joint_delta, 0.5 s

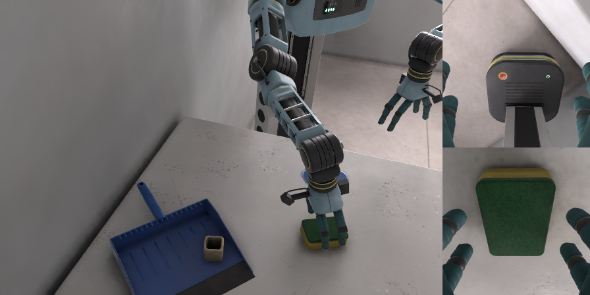R joints 59 26 -21 34 -137 88 8, 616 -370 47, 8 19 -98, -95 31 -1, 87, tips 19 -51 131, 19 52 131, -19 51 131, -19 -51 131. L joints 77 28 -92 106 -103 86 -12, 410 51 82, 0 0 -100, 0 -100 0, 112, tips 19 66 131, 19 -66 131, -19 -66 131, -19 66 131. Torso joints 604. Camera 1074 -856 789, -69 33 -64, 43 90 0

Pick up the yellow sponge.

R503490494460500466482498t500502500i500497500m500498500r500502500
